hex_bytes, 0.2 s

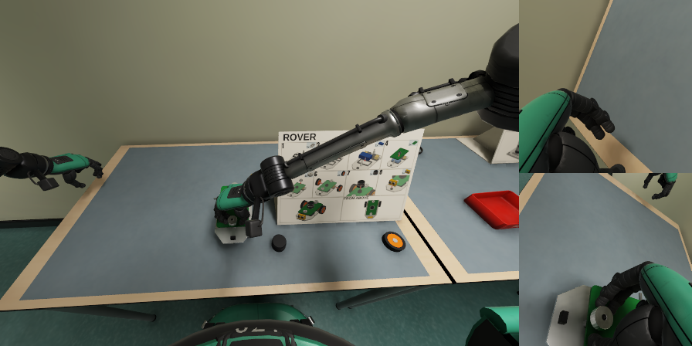R -70 444 232, 0 100 0, -97 0 25, 28, tips 14 25 124, 24 69 125, 6 68 125, -10 40 66, -21 39 59. L -608 472 404, -27 96 12, -41 0 -91, 37, tips 15 -21 124, 23 -72 125, 7 -72 125, -10 -40 66, -22 -39 59. Base. Head -2 42. Camera 1341, 0 73 68, 100 0 0

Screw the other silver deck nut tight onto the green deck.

7F47F67F97FE7FA689B688008008008037EF8058007FF80E8008008008008008008008008008008008009DD800800800800800800800800800800800800800800800800800800800800
